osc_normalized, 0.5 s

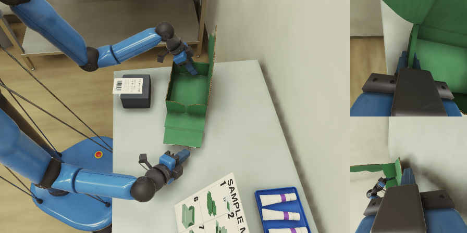R 557 -169 914, 65 64 -40, -10 -46 -88, 0. L 639 220 906, 54 -22 -81, -22 -97 12, 13. Base. Camera 482 -560 1827, 5 51 -86, 100 -9 0

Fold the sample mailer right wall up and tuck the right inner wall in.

[0.052, 0.246, 0.045, -0.011, -0.010, -0.017, 1.00, -0.003, -0.007, 0.001, 0.046, -0.009, -0.005, 1.00, 0.000, 0.000, 0.000]
